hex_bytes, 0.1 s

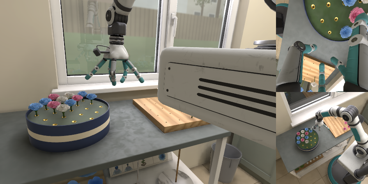R -90 147 676, -2 100 -2, 6 2 100, 56, tips 0 -36 146, 112 -36 130, 21 29 146, -21 29 146, -113 -37 129. Base. Camera 347, 1 28 96, 100 -3 0

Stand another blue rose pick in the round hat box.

7358B67FF8088077FFA56800800800800800800800800800800800800800800800800800800
